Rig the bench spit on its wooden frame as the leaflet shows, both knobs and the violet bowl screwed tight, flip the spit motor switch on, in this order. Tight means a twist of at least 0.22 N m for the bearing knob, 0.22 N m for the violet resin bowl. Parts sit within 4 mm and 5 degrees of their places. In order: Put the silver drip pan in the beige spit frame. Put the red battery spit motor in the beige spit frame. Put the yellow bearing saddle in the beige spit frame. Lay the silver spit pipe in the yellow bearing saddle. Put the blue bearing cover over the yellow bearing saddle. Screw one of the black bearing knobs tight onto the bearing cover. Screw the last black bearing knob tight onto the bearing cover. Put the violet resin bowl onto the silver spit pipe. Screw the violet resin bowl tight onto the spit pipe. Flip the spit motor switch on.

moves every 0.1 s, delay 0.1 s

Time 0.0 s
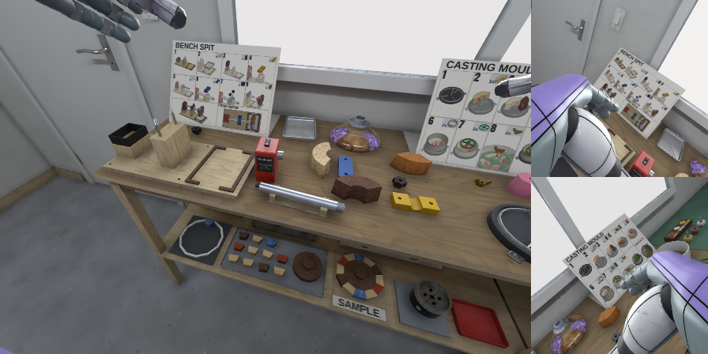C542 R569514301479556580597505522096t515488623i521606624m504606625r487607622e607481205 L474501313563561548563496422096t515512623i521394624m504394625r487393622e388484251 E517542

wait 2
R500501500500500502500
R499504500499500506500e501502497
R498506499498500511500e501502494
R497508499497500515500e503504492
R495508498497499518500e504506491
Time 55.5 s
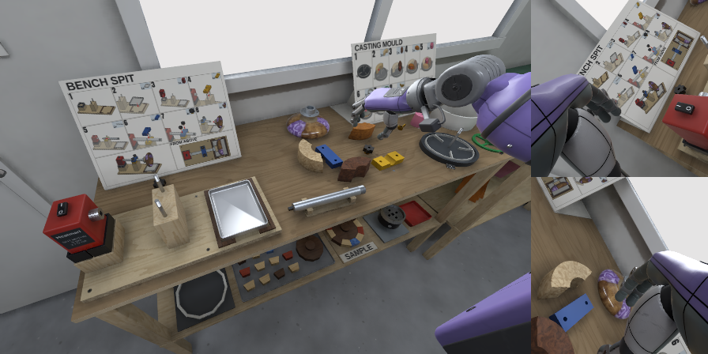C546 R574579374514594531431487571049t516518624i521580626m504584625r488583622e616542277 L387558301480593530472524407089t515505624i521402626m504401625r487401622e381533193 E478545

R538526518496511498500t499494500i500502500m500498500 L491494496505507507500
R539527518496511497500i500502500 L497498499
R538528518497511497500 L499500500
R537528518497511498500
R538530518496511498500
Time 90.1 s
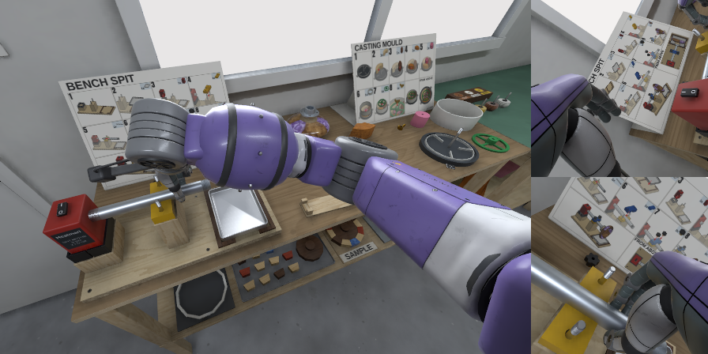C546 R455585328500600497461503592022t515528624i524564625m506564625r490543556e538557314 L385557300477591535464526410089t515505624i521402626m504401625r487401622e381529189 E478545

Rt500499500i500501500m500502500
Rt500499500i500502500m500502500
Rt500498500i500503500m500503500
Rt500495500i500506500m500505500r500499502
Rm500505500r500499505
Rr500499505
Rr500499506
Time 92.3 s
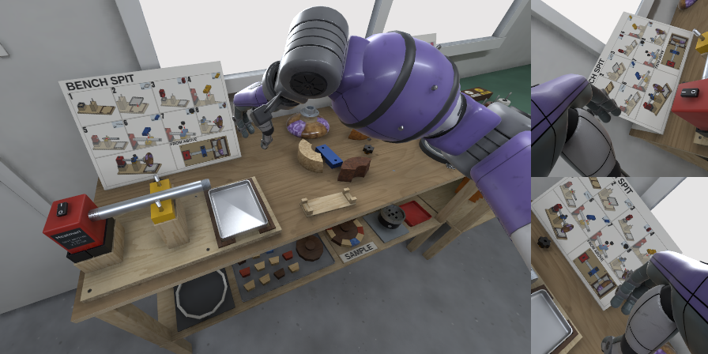C546 R502561346504597523430486570035t515522624i524572626m506572625r490541566e588543307 L385557300477591535464526410089t515505624i521402626m504401625r487401622e381529189 E478545

R552493519508488499500
R551494519508489500500
R552495520508488501500
R551495519507488501500
R542495516506490501500
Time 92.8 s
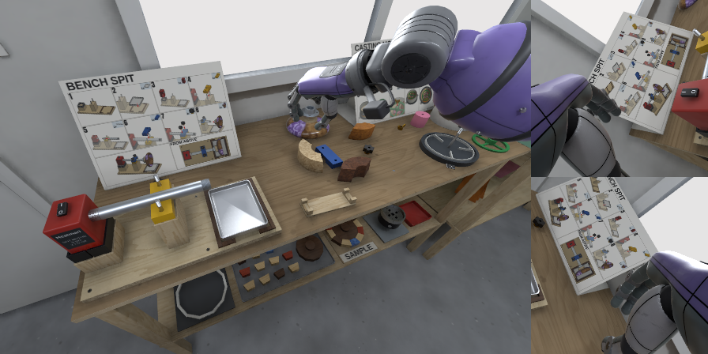C546 R530558356497593537416477550035t515522624i524572626m506572625r490541566e612532286 L385557300477591535464526410089t515505624i521402626m504401625r487401622e381529189 E478545

R533496513506493501500
R518498507
R506500502501499500500
hold
hold
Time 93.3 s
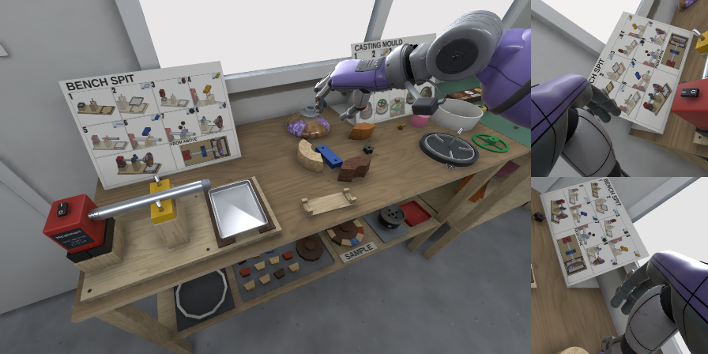C546 R539557360493591542413474543035t515522624i524572626m506572625r490541566e616528279 L385557300477591535464526410089t515505624i521402626m504401625r487401622e381529189 E478545

R500500500
B501497497
B504492491
B507486485
B509481479
B511476474
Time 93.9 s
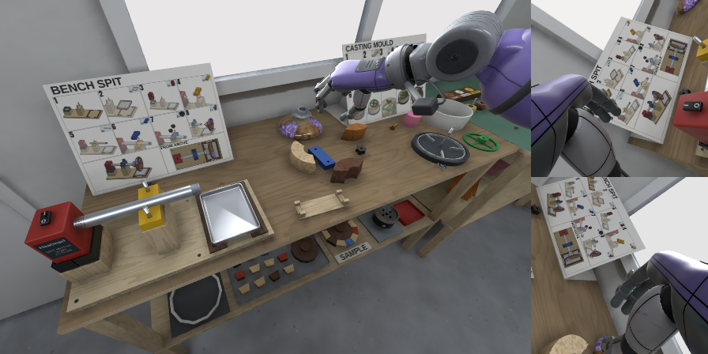C546 R539557360493591542413474543035t515522624i524572626m506572625r490541566e616528279 L385557300477591535464526410089t515505624i521402626m504401625r487401622e381529189 E478545

B512471469
B513468466
B515465463
B516464462
B516463461
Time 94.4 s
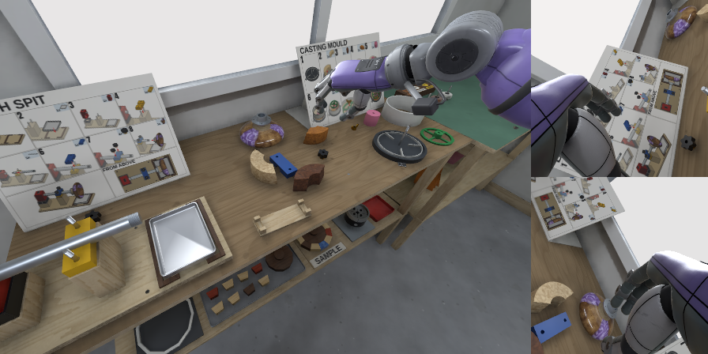C546 R539557360493591542413474543035t515522624i524572626m506572625r490541566e616528279 L385557300477591535464526410089t515505624i521402626m504401625r487401622e381529189 E478545

B516464461
B515465462
B514467465
B513470468
B511474472
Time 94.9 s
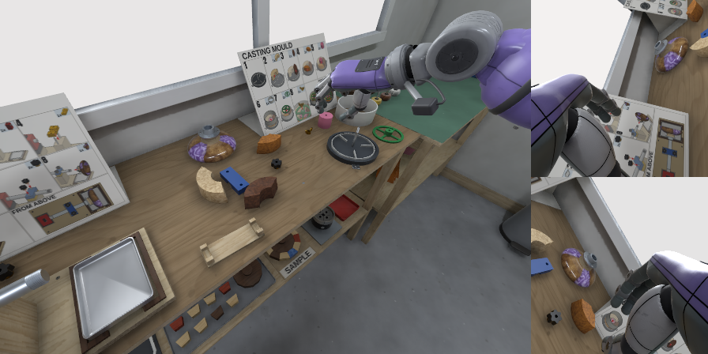C546 R539557360493591542413474543035t515522624i524572626m506572625r490541566e616528279 L385557300477591535464525410089t515505624i521402626m504401625r487401622e381529189 E478545

B509479477
B507484482
B505489489
B503495495
hold
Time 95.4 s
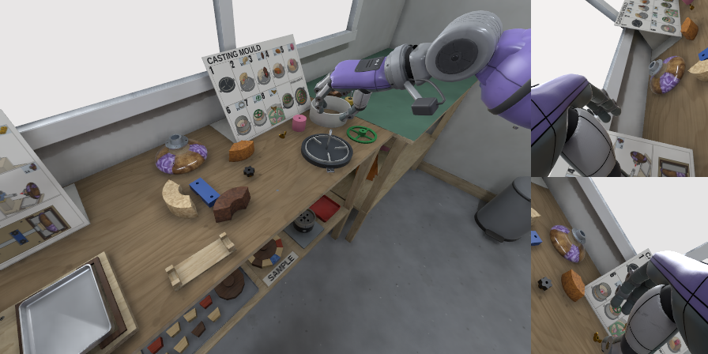C546 R538557360493591542413474543035t515522624i524572626m506572625r490541566e616528279 L385557300477591535464525410089t515505624i521402626m504401625r487401622e381529189 E478545

hold
hold
hold
hold
hold
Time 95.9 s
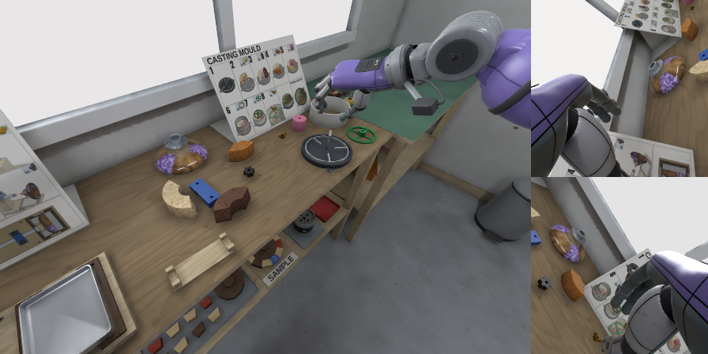C546 R539557360493591542413474543035t515522624i524572626m506572625r490541566e616528279 L385557300477591535464526410089t515505624i521402626m504401625r487401622e381529189 E478545

hold
L510499509499502500500t500495500i500504500m500505500r501504500
L521498519498504500500t500489500i500510500m500511500r501509500
L531499527496505501500t499488500i500511500m500513501r500511500
L537500532496506501500t499488500i500511500m500512501r500511500
L541501535496507501500t500495500i500502500m500502500
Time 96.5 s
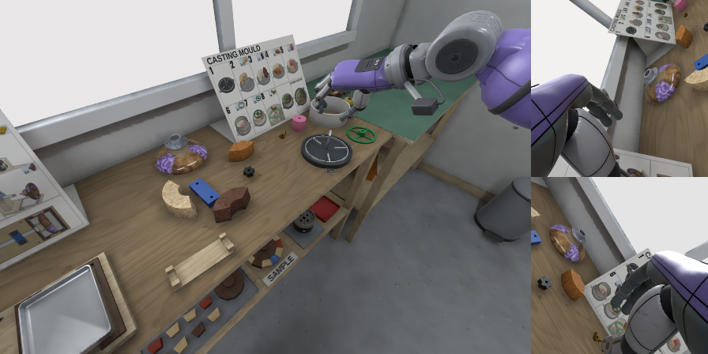C546 R539557360493591542413474543035t515522624i524572626m506572625r490541566e616528279 L395557309478592533459522411067t515494624i521412626m504413625r488411622e381543207 E478545

L540502534496507501500t501482499i499509500m500505499r500505500
L541504535496508502500t500498500i500503500m500502500
L540506535496508502500t500491499i500506499m500505499
L539509534496507502500t500506500i500499499m501500500
L538512533496507501500i500499500m500499500e519503543
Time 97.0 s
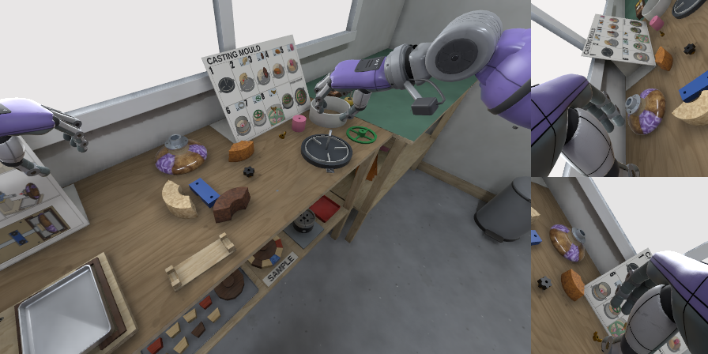C546 R539557360493591542413474543035t515522624i524572626m506572625r490541566e616528279 L417559327480594528446513417048t515483624i521420625m504419625r488417622e388550236 E478545

L539515533497507501500e521502540
L538518532497506502500
L537522531497506502500
L535526530497507502500
L532531528498506501500
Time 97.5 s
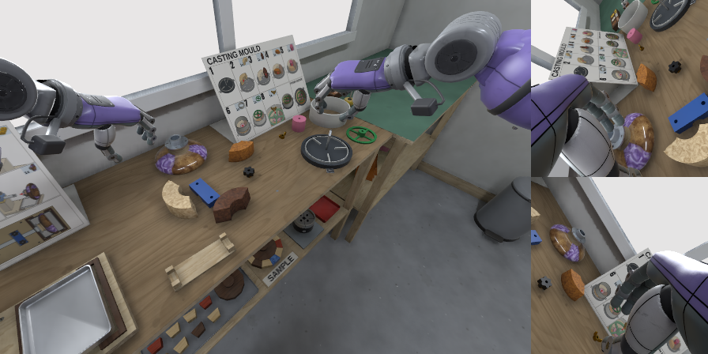C546 R539557360493591542413474543035t515522624i524572626m506572625r490541566e616528279 L437569344480595523436506423055t515488624i521419625m504418625r488417622e402552256 E478545

L529535525498505501500
L526541521498505501500
L521545518499504501500
L515549513499502501500
L510549509500502501500
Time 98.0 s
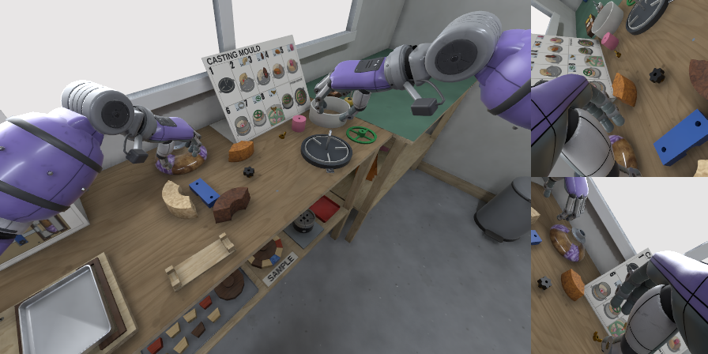C546 R539557360493591542413474543035t515522624i524572626m506572625r490541566e616528279 L452590356480596521430501429055t515488624i521419625m504418625r488417622e415559265 E478545

L505543505
L503535502
L501519501
L500506500
hold
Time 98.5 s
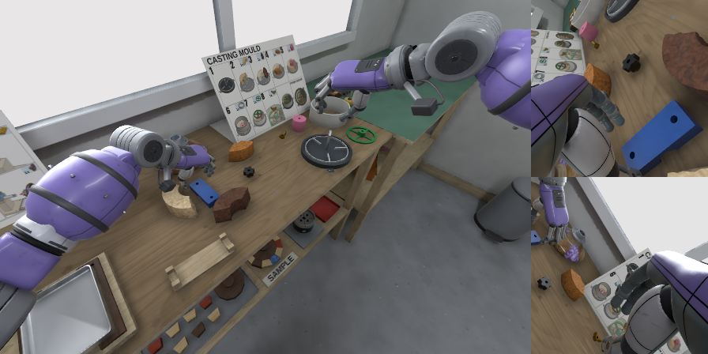C546 R539557360493591542413474543035t515522624i524572626m506572625r490541566e616528279 L454607358479596521428500430055t515488624i521419625m504418625r488417622e419565264 E478545

hold
L499509500
L498517500499500500500
L499520500
L499518500
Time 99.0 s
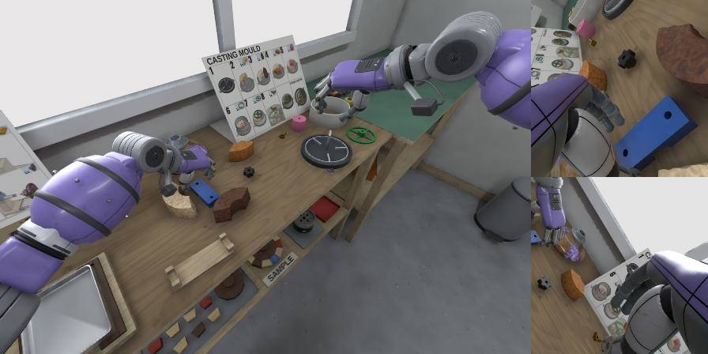C546 R539557360493591542413474543035t515522624i524572626m506572625r490541566e616528279 L453612358479596520428500430055t515488624i521419625m504418625r488417622e420567264 E478545

L500511500
L500503500
L500500500
hold
Lt500497500i500503500m500503500r500503500
Lt500491500i500508500m500508500r500508500
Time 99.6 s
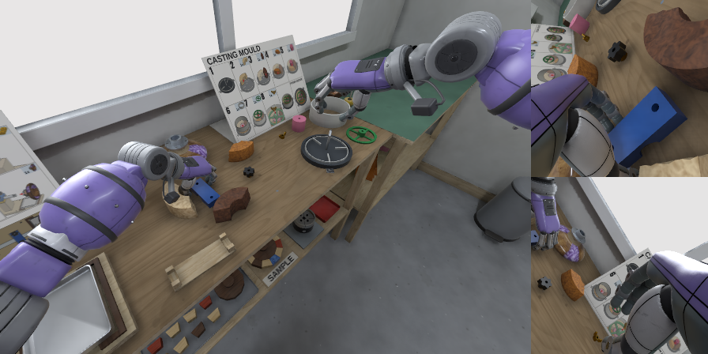C546 R539557360493591542413474543035t515522624i524572626m506572625r490541566e616528279 L453616358479596520428500430055t515488624i521419625m504418625r488417622e421568263 E478545

Lt500498500i500501500m500502500r500506500
Lt500489499i500506500m500502500r500506500
Lt501475494i500513497m500506498r500505500
Lt503462488i499522495m501512497
Lt504465487i499522494m501511497r500507498
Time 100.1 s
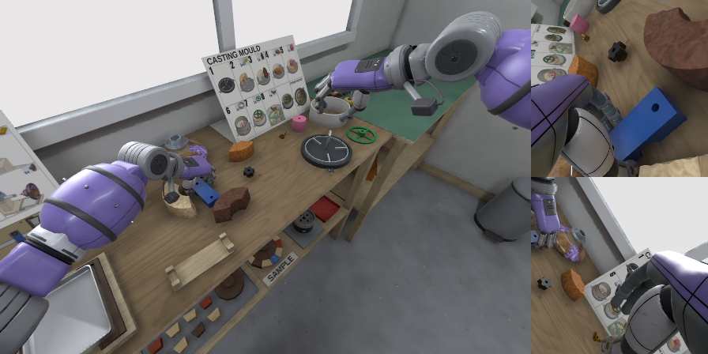C546 R539557360493591542413474543035t515522624i524572626m506572625r490541566e616528279 L453616358479596520428500430035t515476623i521426625m504425624r487426622e421568263 E478545

Lt503466487i499523494m500511498r500508498
Lt503468488i500522494
Lt501472490i500520495m500509498r501505499
L500499500t501475492i500516496m501507498
L500495500t500480494i500514497m501506499r501503499
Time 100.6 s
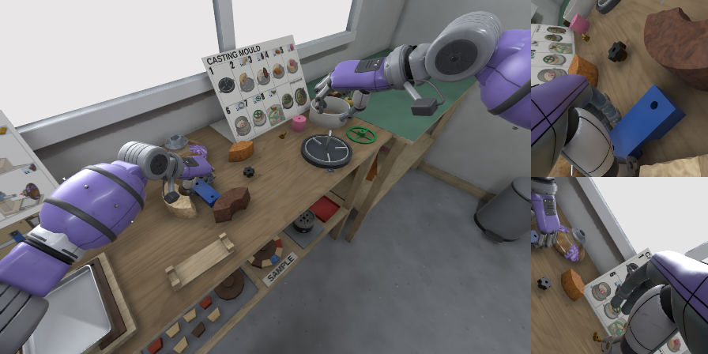C546 R539557360493591542413474543035t515522624i524572626m506572625r490541566e616528279 L453616358479596520428500430034t516475624i521426625m504426625r487428621e421568263 E478545

L500489500t499483496i500512498m500505499
L500479501t499485496i500510498m500504499r500502500e493490503
L499470501500502500500t498486497m500503499
L499462502500506500500t499487497i500509498
L499455504500509500500
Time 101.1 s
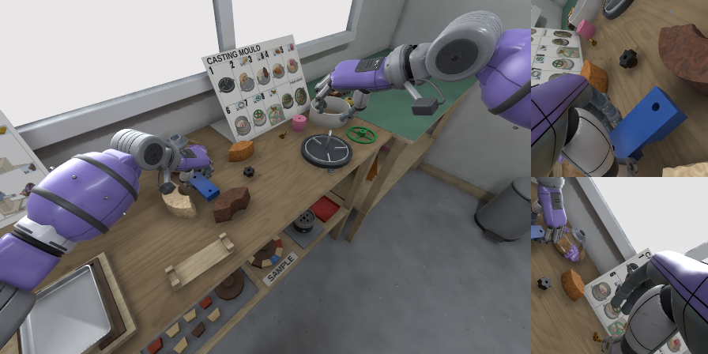C546 R539557360493591542413474543035t515522624i524572626m506572625r490541566e616528279 L453605358480596521427500432035t515477624i521427625m504426625r487427622e418562265 E478545

L499452506500512500500t500484496
L499453506500513499500t500483495i500510498m500504499
L499461505499511499500t500482495r500503499
L499470504499509500500t500481495i499511498
L499483503500505500500t501480495i499512498m500505499
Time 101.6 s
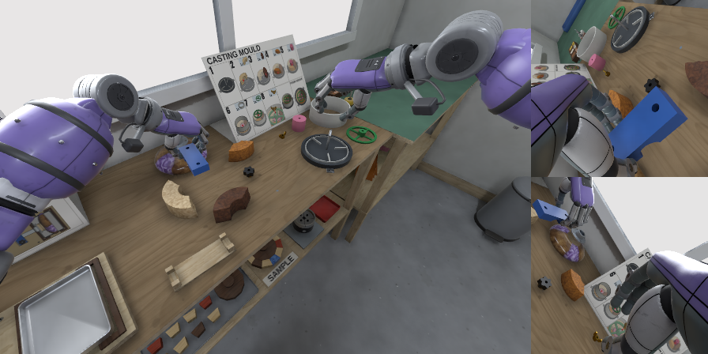C546 R539557360493591542413474543035t515522624i524572626m506572625r490541566e616528279 L453582361485596525414500448035t515477624i521427625m504426625r487427622e418550271 E478545

L500494501
hold
hold
Lt500482495 B500500501
B500502506
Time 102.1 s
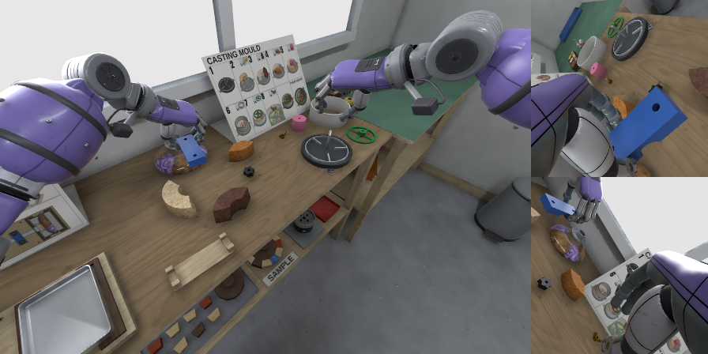C546 R539557360493591542413474543035t515522624i524572626m506572625r490541566e616528279 L453579362486596525413500451035t515477624i521427625m504426625r487427621e418549272 E478545

Lt500483496i500511498m501504499 B500506517
B500510530
B500513542
Li500510498m500504499r501502500 B500516553
Lt500483496 B499519562
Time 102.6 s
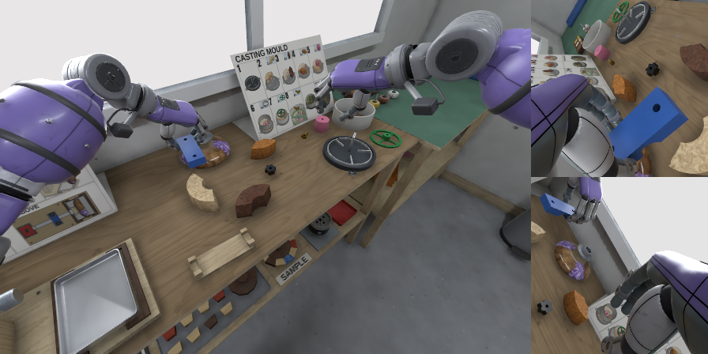C546 R538557360493591542413474543035t515522624i524572626m506572625r490541566e616528279 L453579362486596525413500451035t515477624i521427626m504426625r487427621e418549271 E478545

B499521568
L499500499t500484496 B499523574
B499524575
B499524578
B499523574
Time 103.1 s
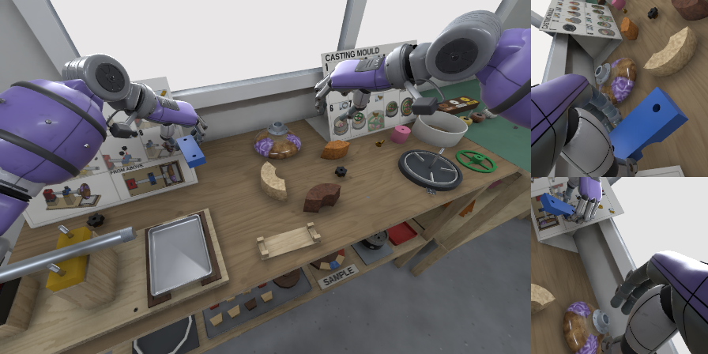C546 R539557360493591542413474543035t515522624i524572626m506572625r490541566e616528279 L453579362486596525413500451035t515477624i521427626m504426625r488427622e418549271 E478545

B499522573
B499521567
B499518560
B500515549
B500512539
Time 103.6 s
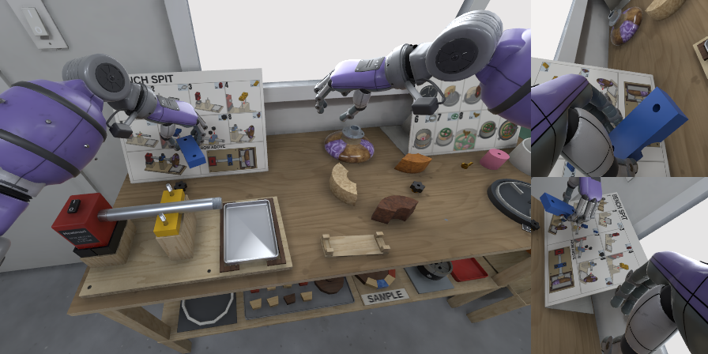C546 R539557360494591542413474543035t515522624i524572626m506572625r490541566e616528280 L453579362486596525413500451035t515477624i521427626m504426625r488427622e418549272 E478545

B500508527
B500504515
hold
hold
hold
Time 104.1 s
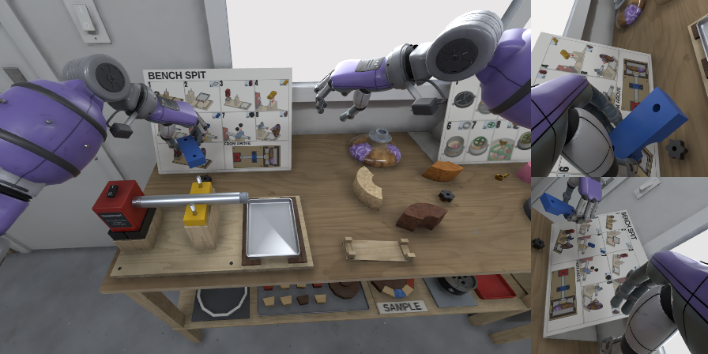C546 R539557360493591542413474543035t515522624i524572626m506572625r490541566e616528279 L453579362486596525413500451035t515477624i521427626m504426625r488427622e418549271 E478545

hold
hold
L501487497500501500500
L504474491500504500500
L508468479500509500500
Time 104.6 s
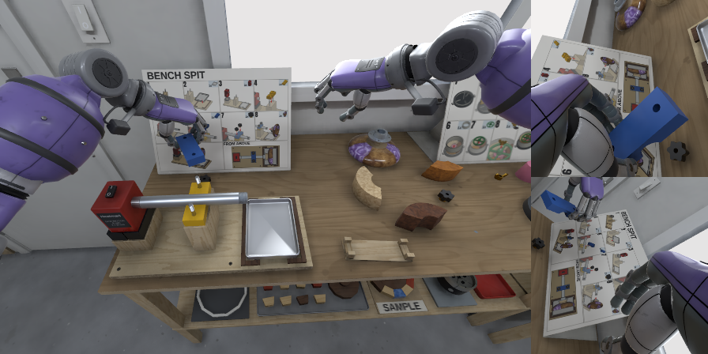C546 R539557360493591542413474543035t515522624i524572626m506572625r490541566e616528279 L453574360486596526412500453035t515477624i521427626m504426625r488427622e417547271 E478545

L512471467499514500500
L515479459499517500500
L516491456498518500500
L516501456498519500500
L515507458498518500500
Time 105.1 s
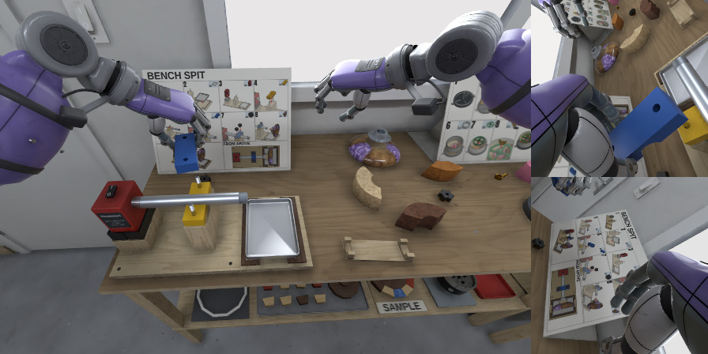C546 R539557360493591542413474543035t515522624i524572626m506572625r490541566e616528279 L460565341493596528402499478035t515477624i521427626m504426625r488427622e411548267 E478545

L513514465498515500500
L509517475499511500500e494510490
L505512487499506500500
hold
Lt501483496r500502500
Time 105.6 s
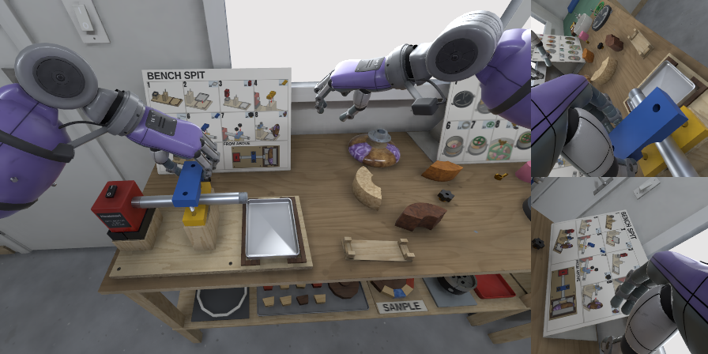C546 R539557360493591542413474543035t515522624i524572626m506572625r490541566e616528279 L465571328498596527400499498035t515477624i521427626m504426625r488427622e407554261 E478545

hold
hold
hold
L500502500500499500500
L500504500501499499500
L500506500
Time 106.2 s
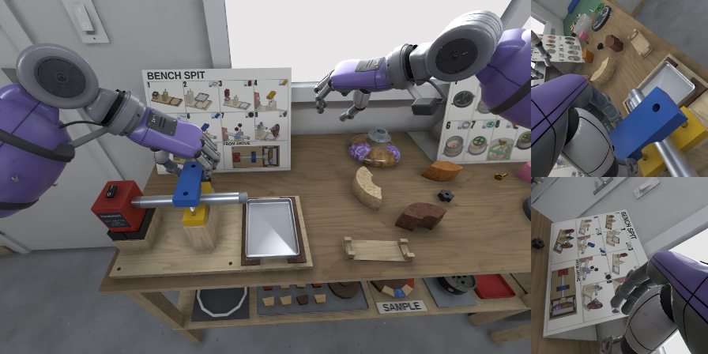C546 R539557360493591542413474543035t515522624i524572626m506572625r490541566e616528279 L465571328498596527400499497035t516477624i521427626m504426625r488427622e407554261 E478545

L500506500
L500506500
L500506500
L500507500
L500508500
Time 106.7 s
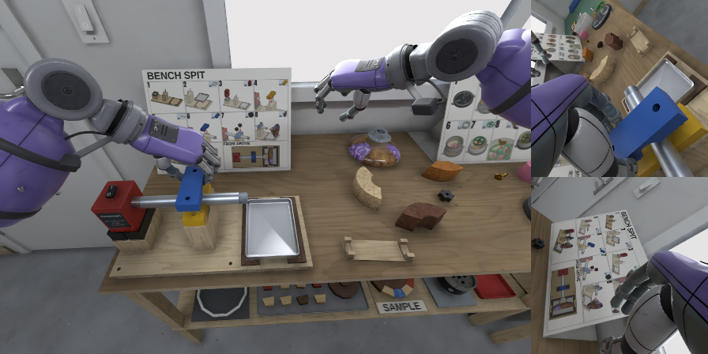C546 R539557360493591542413474543035t515522624i524572626m506572625r490541566e616528279 L465575328499596528400500497035t516477624i521427626m504426625r488427622e407556260 E478545

L500506500
hold
hold
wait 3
L500499501
hold
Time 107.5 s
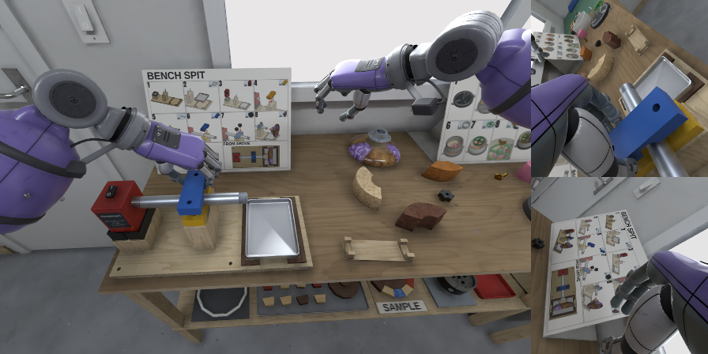C546 R539557360493591542413474543035t515522624i524572626m506572625r490541566e616528279 L465577328499596528400500497035t516477624i521427626m504426625r488427622e407557259 E478545

L501499500
hold
hold
L500501500
L499503500
L499503500500499500500
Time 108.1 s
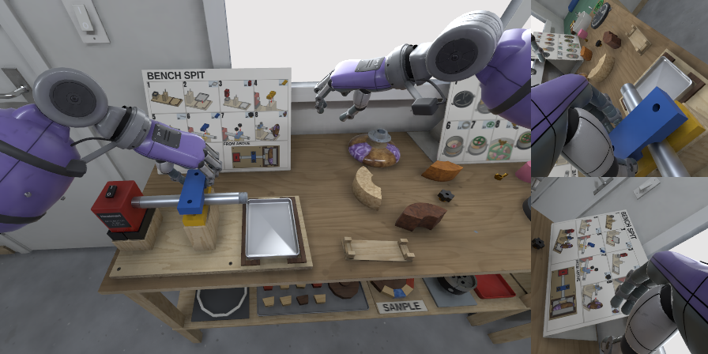C546 R539557360493591542413474543035t515522624i524572626m506572625r490541566e616528279 L466577328499596528400500497035t516477624i521427626m504426625r488427622e407557259 E478545

L500502500
L501502499
L500503499
L500503500
L500503500
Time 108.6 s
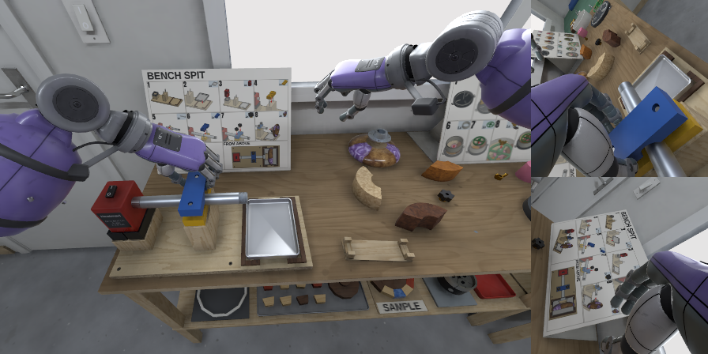C546 R539557360493591542413474543035t515522624i524572626m506572625r490541566e616528279 L465578328499596528400500496035t516477624i521427626m504426625r488427622e407558259 E478545

hold
hold
hold
L500502500
L500505500
L500506500500501501500
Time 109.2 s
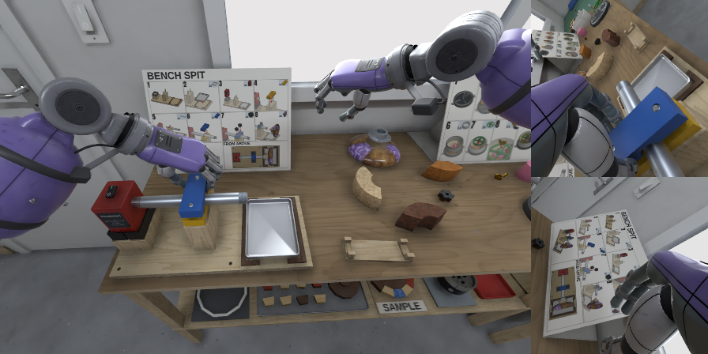C546 R539557360493591542413474543035t515522624i524572626m506572625r490541566e616528279 L466580328499596528400500496035t516477624i521427626m504426625r488427622e407559258 E478545

L499505500
L500503500
hold
L500500500
hold
